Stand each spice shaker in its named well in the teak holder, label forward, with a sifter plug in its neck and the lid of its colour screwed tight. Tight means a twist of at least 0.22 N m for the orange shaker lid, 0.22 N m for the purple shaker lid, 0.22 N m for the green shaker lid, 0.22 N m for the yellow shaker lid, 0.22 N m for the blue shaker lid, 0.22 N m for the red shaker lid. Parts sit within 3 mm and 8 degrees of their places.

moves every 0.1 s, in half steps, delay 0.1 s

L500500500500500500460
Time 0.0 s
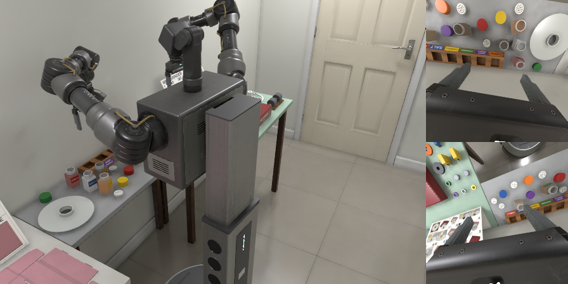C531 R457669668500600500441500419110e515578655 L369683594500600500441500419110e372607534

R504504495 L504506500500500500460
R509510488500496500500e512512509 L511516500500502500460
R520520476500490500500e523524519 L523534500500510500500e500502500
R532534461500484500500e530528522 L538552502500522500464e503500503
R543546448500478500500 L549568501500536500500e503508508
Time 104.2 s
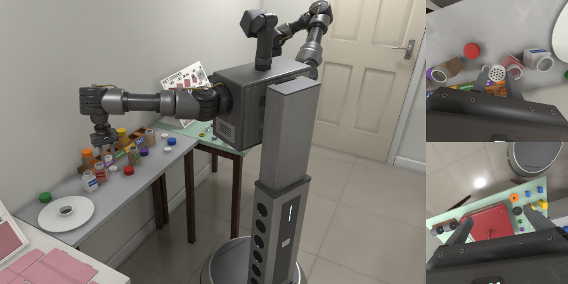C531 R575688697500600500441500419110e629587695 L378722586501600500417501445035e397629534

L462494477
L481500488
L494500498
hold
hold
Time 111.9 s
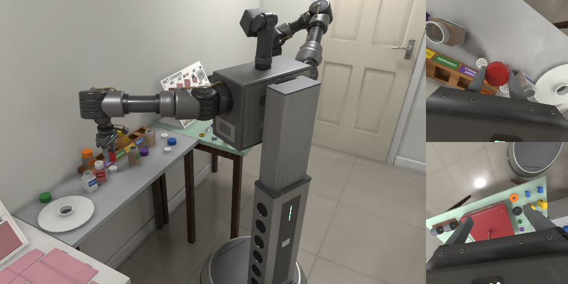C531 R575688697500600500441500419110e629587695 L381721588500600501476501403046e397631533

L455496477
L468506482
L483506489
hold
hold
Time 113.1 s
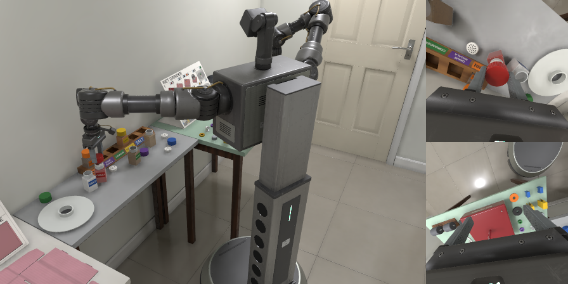C531 R575688697500600500441500419110e629587695 L373723584500600500475500403046e397632533

L499532502
L500530500
L501524498
L500514500
hold
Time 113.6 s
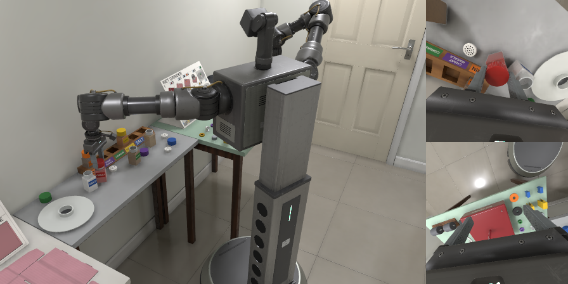C531 R576688697500600500441500419110e629587695 L373728584499600500475500403046e397635534

hold
hold
L500512500500528500500
L500512500500560500500e499494502
L500514500501588498500e500492506
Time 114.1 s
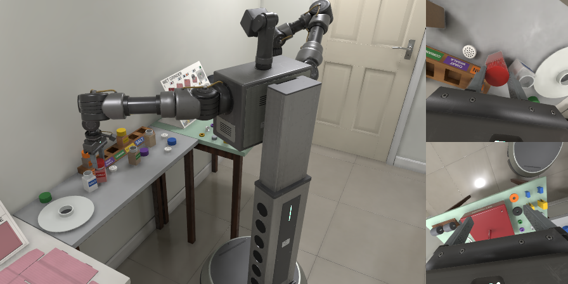C531 R576688697500600500441500419110e629587695 L373728584499600500457500410046e397634535

L500514500501606498500e500490506
L502514501500616500500
L502514501500618500500
L502514501500618500500
L500514500501618498500
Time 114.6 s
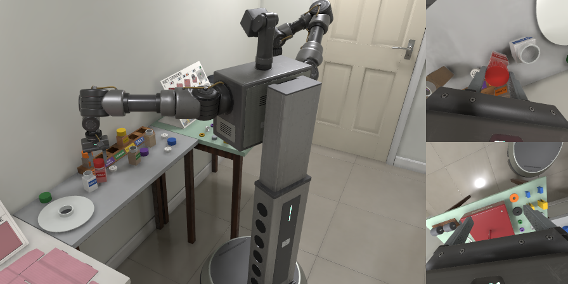C531 R576688697500600500441500419110e629587695 L373728584499600500401499486046e397631536

L501514498500620500500
L503514499500620500500e500508500
L503514499500618500500e501512498
L501514498498618499500e499508502
L501514498500618500500e500510500
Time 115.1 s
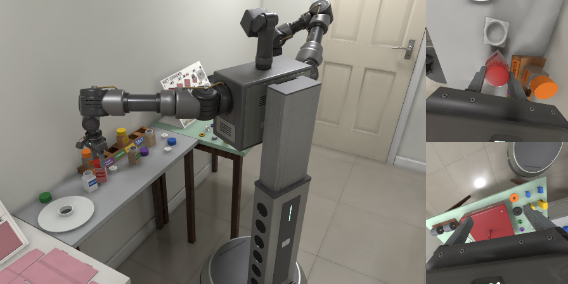C531 R576688697500600500441500419110e629588695 L373729584500600500439500579046e397631536

L501514498500618500500
L499514497500618500500
L499514497500618500500e499506497
L499514497500618500500e499502497
L500514496500618500500e500506496
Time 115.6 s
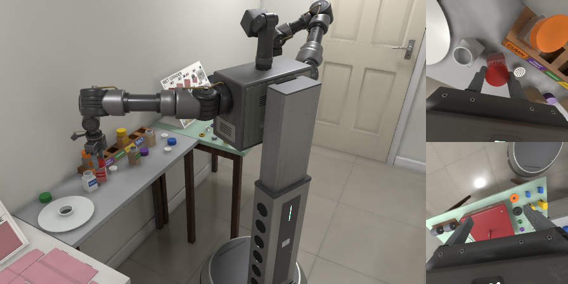C531 R576688697500600500441500419110e629587695 L373729584500600500538500592046e397631536

L500514496500618500500e500506496
L500514496500618500500
L499514497500618500500e499506497
L499514497500618500500
L499514497500618500500
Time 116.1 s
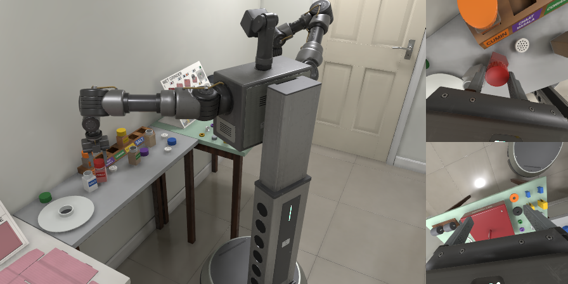C531 R576688697500600500441500419110e629587695 L373729584500600501599500513046e397632535

L499514497498618499500e499504504
L499514497498618499500e499504504
L499512497500616500500e500502500
L499512497500598500500e499494502
L499510497500578500500e500498504
